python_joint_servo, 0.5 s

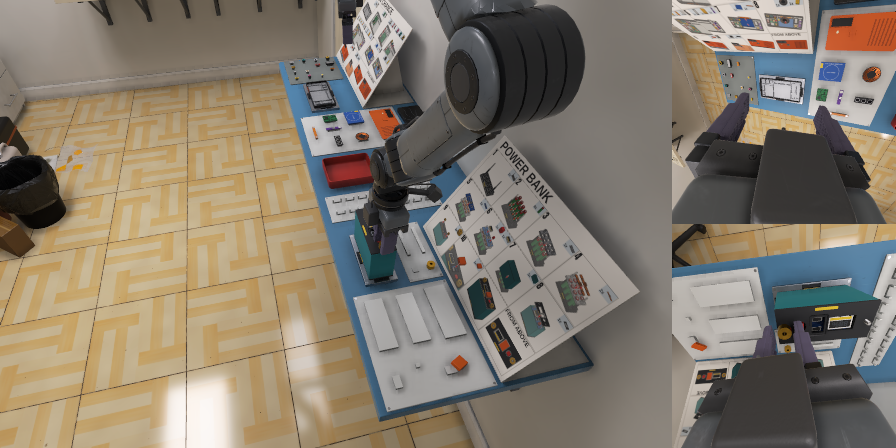R joints -22 66 -62 111 -5 -43 -86, 47 -324 948, 0 0 -100, 19 98 0, 28. L joints -24 29 -12 125 5 -90 -7, 325 329 1114, 20 30 -93, -41 -84 -35, 94. Torso joints 757. Base. Camera -316 -783 1622, 32 60 -73, 88 -48 0
right.servo_j([-0.384, 1.145, -1.081, 1.933, -0.093, -0.751, -1.509])
right.gripper.move(0.028)
left.servo_j([-0.415, 0.506, -0.203, 2.182, 0.092, -1.572, -0.130])
left.gripper.move(0.094)
torso.move(0.757)
base.move(0.000, 0.000, 0.000)

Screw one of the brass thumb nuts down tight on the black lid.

right.servo_j([-0.382, 1.145, -1.083, 1.932, -0.093, -0.750, -1.522])
right.gripper.move(0.009)
